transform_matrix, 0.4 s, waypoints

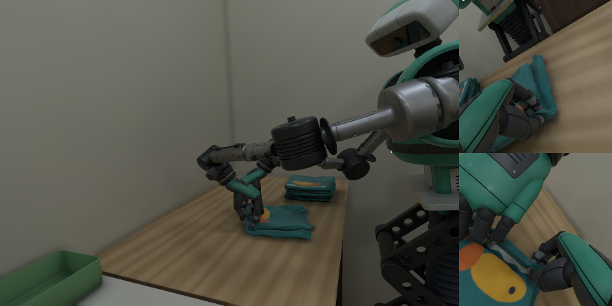R 541 -1 831, 0 0 -100, 91 41 0, 1, tips 18 42 123, 21 58 126, 4 57 125, -12 51 122, -27 53 109. L 500 123 830, 0 0 -100, 95 31 0, 2, tips 16 -40 123, 22 -58 126, 4 -57 125, -13 -52 122, -27 -52 109. Base. Camera 218 871 1160, 40 -90 -15, -92 -40 -6
right matrix: -0.410 0.912 -0.003 0.541 0.912 0.410 -0.004 -0.001 -0.002 -0.004 -1.000 0.831; gripper: 0.001; thumb: 0.018 0.042 0.123; index: 0.021 0.058 0.126; middle: 0.004 0.057 0.125; ring: -0.012 0.051 0.122; little: -0.027 0.053 0.109
left matrix: -0.313 0.950 -0.001 0.500 0.950 0.313 -0.004 0.123 -0.004 -0.002 -1.000 0.830; gripper: 0.002; thumb: 0.016 -0.040 0.123; index: 0.022 -0.058 0.126; middle: 0.004 -0.057 0.125; ring: -0.013 -0.052 0.122; little: -0.027 -0.052 0.109
base: 0.000 0.000 0.000

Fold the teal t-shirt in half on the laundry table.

right matrix: -0.518 0.855 0.011 0.550 0.855 0.518 -0.001 0.014 -0.007 0.009 -1.000 0.831; gripper: 0.000; thumb: 0.017 0.059 0.116; index: 0.020 0.044 0.121; middle: 0.004 0.051 0.122
left matrix: -0.427 0.904 0.004 0.498 0.904 0.427 0.004 0.133 0.002 0.005 -1.000 0.830; gripper: 0.000; thumb: 0.017 -0.057 0.115; index: 0.021 -0.043 0.120; middle: 0.004 -0.051 0.122; ring: -0.013 -0.051 0.122; little: -0.028 -0.053 0.109
